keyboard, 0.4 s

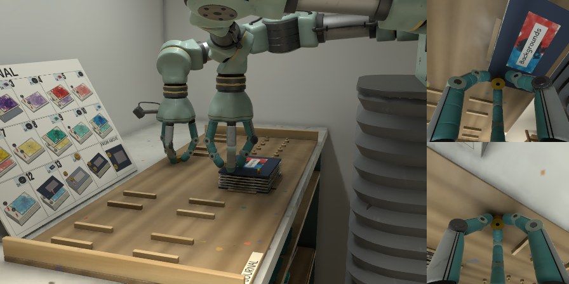R -91 300 1108, 0 100 0, 30 0 95, 20, tips 0 -19 147, 15 9 147, -15 9 147. L 36 261 917, 0 100 0, 87 0 50, 30, tips 0 23 146, 20 -12 147, -19 -11 146. Base. Camera 325, 0 23 97, 100 0 0

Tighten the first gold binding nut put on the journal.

R> x15 L> r1 q46 index 1 0 0 middle -1 0 0
